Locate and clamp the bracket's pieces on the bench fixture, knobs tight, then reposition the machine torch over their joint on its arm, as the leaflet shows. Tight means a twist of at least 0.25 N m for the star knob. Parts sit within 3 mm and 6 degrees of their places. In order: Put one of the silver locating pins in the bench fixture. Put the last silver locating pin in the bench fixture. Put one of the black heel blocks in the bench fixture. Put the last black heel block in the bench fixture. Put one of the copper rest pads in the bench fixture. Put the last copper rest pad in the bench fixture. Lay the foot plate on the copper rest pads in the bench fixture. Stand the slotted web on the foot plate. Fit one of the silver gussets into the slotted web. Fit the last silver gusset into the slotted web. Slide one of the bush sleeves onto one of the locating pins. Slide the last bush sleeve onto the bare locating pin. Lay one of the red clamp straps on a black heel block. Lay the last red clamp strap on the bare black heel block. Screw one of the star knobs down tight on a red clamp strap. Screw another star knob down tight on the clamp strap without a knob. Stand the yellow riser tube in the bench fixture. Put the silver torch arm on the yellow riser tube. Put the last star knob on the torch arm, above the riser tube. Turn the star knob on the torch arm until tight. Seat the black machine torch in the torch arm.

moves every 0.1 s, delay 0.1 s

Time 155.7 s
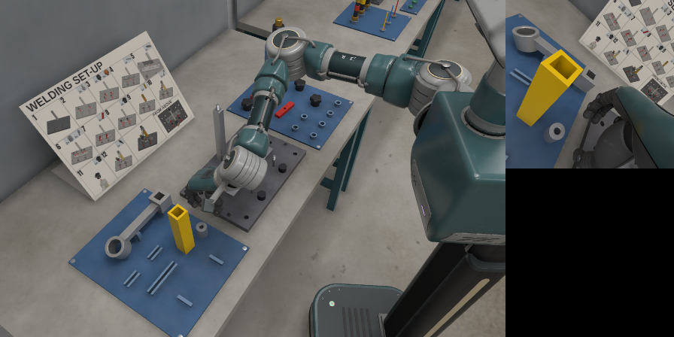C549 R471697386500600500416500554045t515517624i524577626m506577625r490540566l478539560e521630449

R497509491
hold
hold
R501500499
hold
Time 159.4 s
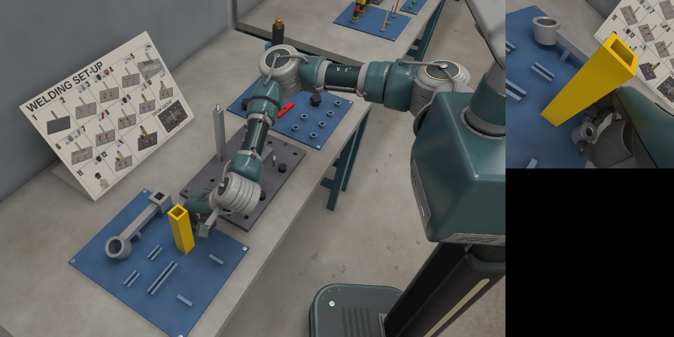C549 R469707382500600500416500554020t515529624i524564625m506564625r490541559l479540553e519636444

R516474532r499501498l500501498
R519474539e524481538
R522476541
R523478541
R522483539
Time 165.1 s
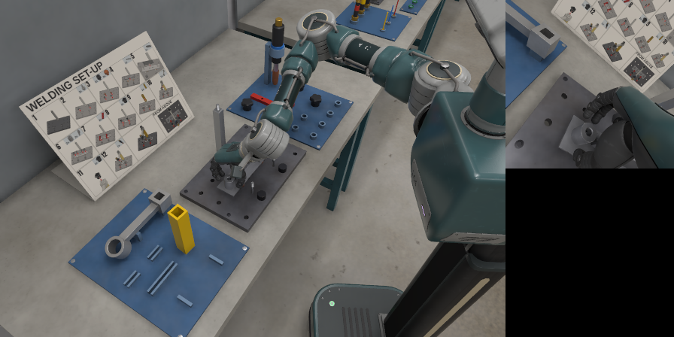C549 R485701415500600500416500554045t515517624i524576625m506577625r490540563l478539558e543630473

R504461503500501500500r500500502
R506451507500502500500l501500501
R509448516e521477515
R514452525500501500500
R519460536500502500500
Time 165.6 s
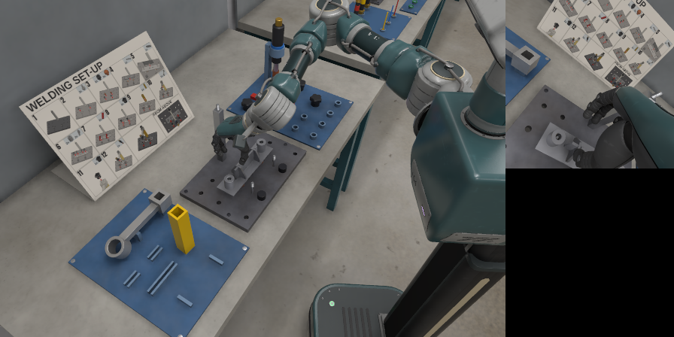C549 R488680420499600500417499555045t515517624i524576625m506577625r490540566l479539560e548622477

R524471543
R526481549500502499500
R527489551500502500500
R526499551501502500500
R526507550501502500500
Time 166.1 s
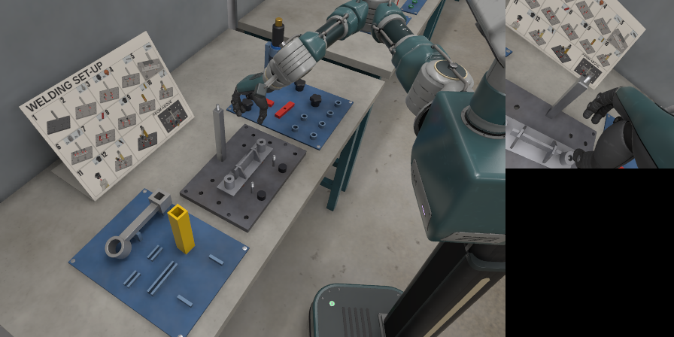C549 R500668445499600500419500558045t515517624i524576625m506577625r490540566l479539560e577619488

R525514550
R525517550500502500500
R527519548500502500500
R527520546500502500500
R526523544501502500500
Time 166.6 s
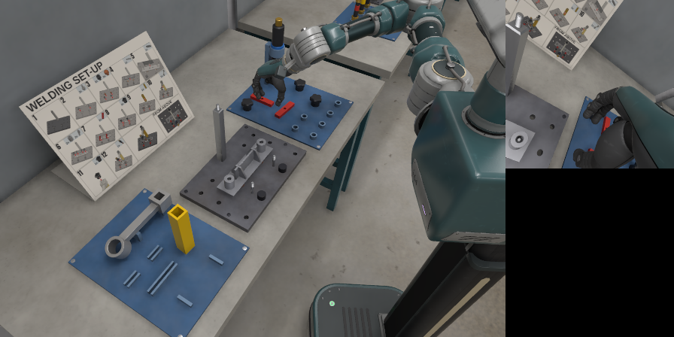C549 R514677471500600500421500561045t515517624i524576625m506577625r490540566l479539560e608621488

R524528543501502500500
R522532541500502500500
R520535540500502500500
R516539536500502501500
R512541530501502501500
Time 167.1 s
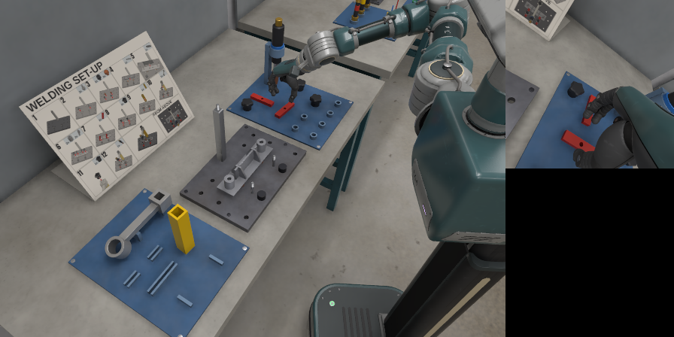C549 R525693493500600500423500563045t515517624i524576625m506577625r490540566l479539560e623619484

R507536518501502500500
R503526508
R501513502
R501504500
hold
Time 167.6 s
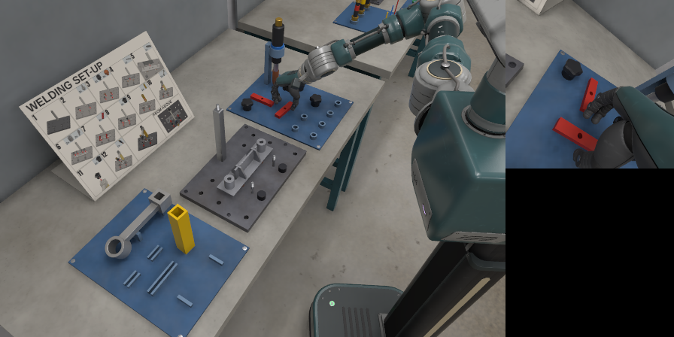C549 R528707500500600500424500565045t515517624i524576625m506577625r490540566l479539560e621619485

hold
R500507499t500504500i500497500m500497500
R499514499t500505500i500495500m500495500
R500513499t500501500i500499500m501500500
R500507499t501506499i499497499m500497499l500500499
R501504499t500502500i500499500m500498500l500499500
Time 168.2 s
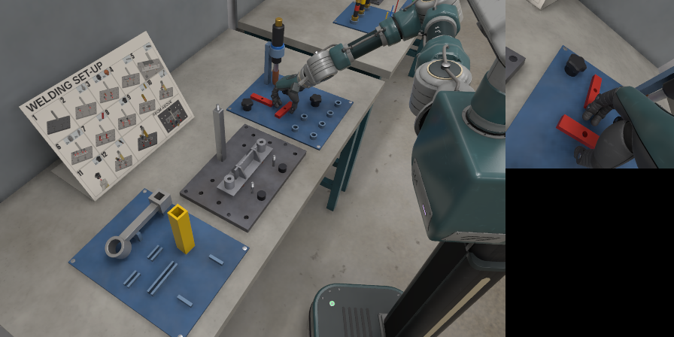C549 R528711500500600501424500565038t515520624i524573625m506573625r490540566l479539560e618620486

Rt501505500i499497500m500497500l500500499
Rt501511498i499494499m500494499r500501498l500500498
Rt500499500i500499500m501500500r500500501l500501500
Ri501502500m500501500r500500501l500500501
R500500499i501503501
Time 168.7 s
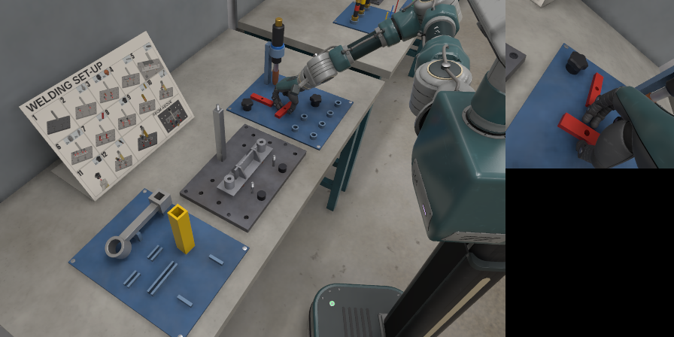C549 R528712500500600501424500565025t516529623i523568624m506569624r490540565l479539558e618620486

Rt500500501i500499501m500498501
Rt500503500i500496500m500496500
Rt500504500i500495500m500495500
Rt500505500i500494500m500495500
Ri500495500m500495500
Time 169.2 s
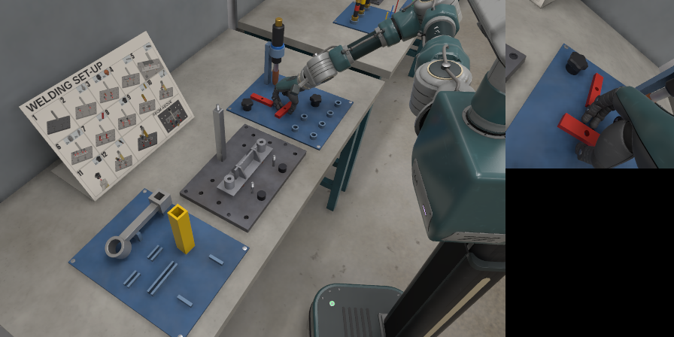C549 R528712500500600501424500565027t515525624i524568625m506568625r490540566l478539560e618620486

Rt500504500i500494500m500495500
Rt500505500i500494500m500495500
Ri500494500m500495500
Rt500501500i500498500m500499500
R501501500500500500500t501509497i499496498m500497498r500500499l500500499
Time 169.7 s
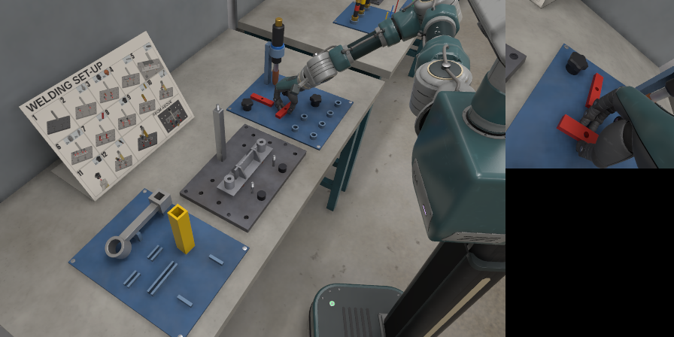C549 R528712500500600500424500565018t515528625i524561626m506561626r490540566l478539560e618620486

Rt501517495i498493497m499493497r500500497l501500497
Rt502522493i498490496m499491496
R500501499t502520494r500500497l501501497
Rt502520493i498489496m500491496r500500497l501501497
hold
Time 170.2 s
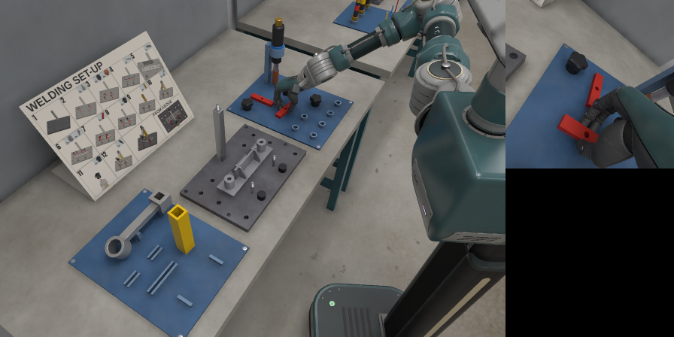C549 R528712500500600500424500565015t515530624i524560625m506560625r490540563l479539557e618620486

R500498499500498500500r500500497l500500498
R499488496500495500500
R497477490500490501500r500501497l500500498
R494470475500483501500
R491470462500477500500
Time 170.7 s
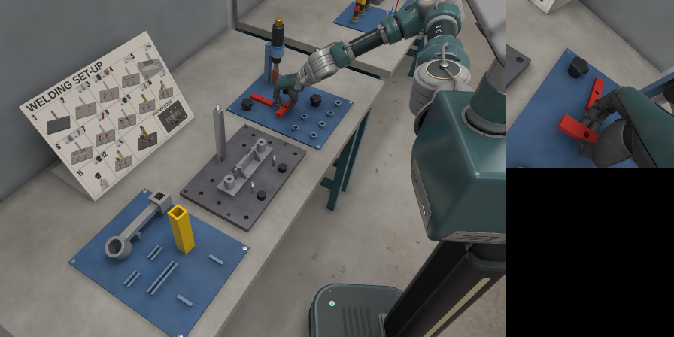C549 R527708499500600500419500559015t515530624i523560625m507560625r490540559l479540553e620618485

R487474454500473500500r500501498l500501499e500493499
R484479450500472500500e495498501
R482483447500472500500
R483486444500472500500r499501499l500501499
R484488443500471500500
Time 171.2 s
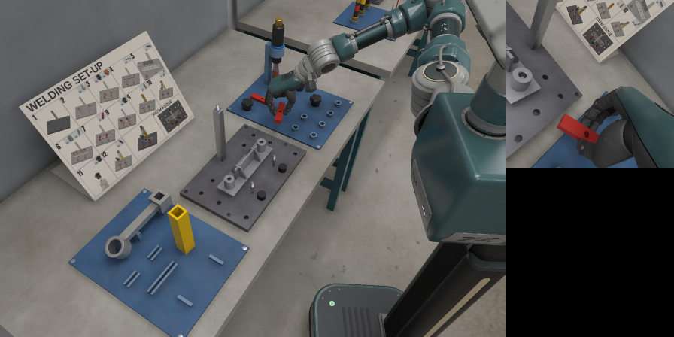C549 R520696476500600500401500517015t515530624i523560625m507560625r490542557l478541552e620616485

R486491443499471500500
R486492444499472500500
R485493444500472500500
R485494444500472500500
R485495444499472500500
